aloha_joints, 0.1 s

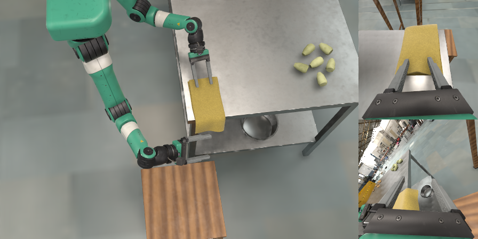R joints 67 17 90 -112 84 -21, 366 -486 915, 93 17 -33, -12 -69 -71, 74. L joints -27 31 68 -138 70 -60, 404 -175 842, 11 -76 -63, -99 -14 0, 50. Torso joints 243. Base. Camera 196 -959 2316, 5 39 -92, 99 -12 1
[-0.465, 0.538, 1.179, -2.401, 1.219, -1.048, 0.63, 1.167, 0.302, 1.563, -1.959, 1.470, -0.370, 0.93, 0.243, 0.000, 0.000, 0.000]

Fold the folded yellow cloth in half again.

[-0.438, 0.520, 1.209, -2.397, 1.253, -1.056, 0.63, 1.167, 0.301, 1.565, -1.960, 1.469, -0.369, 0.93, 0.243, 0.000, 0.000, 0.000]
